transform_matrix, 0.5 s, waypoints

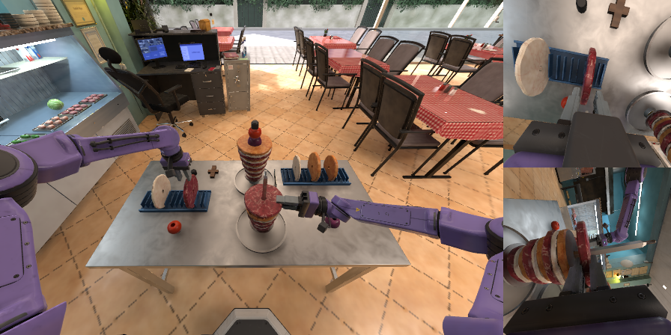R 469 -97 214, 13 99 0, 0 0 100, 15. L 602 282 195, 8 0 -100, 1 -100 0, 29. Base. Head 0 45. Camera 132 0 718, 71 0 -70, 0 -100 0
right matrix: -0.991 0.002 0.133 0.469 0.133 0.001 0.991 -0.097 0.002 1.000 -0.002 0.214; gripper: 0.015
left matrix: 0.996 0.009 0.084 0.602 0.009 -1.000 -0.001 0.282 0.084 0.002 -0.996 0.195; gripper: 0.029
base: 0.000 0.000 0.000
head: 0.002 0.781

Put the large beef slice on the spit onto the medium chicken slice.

right matrix: -0.991 0.002 0.133 0.469 0.133 -0.001 0.991 -0.096 0.002 1.000 0.001 0.203; gripper: 0.009
left matrix: 0.996 0.010 0.084 0.602 0.010 -1.000 -0.001 0.282 0.084 0.002 -0.996 0.195
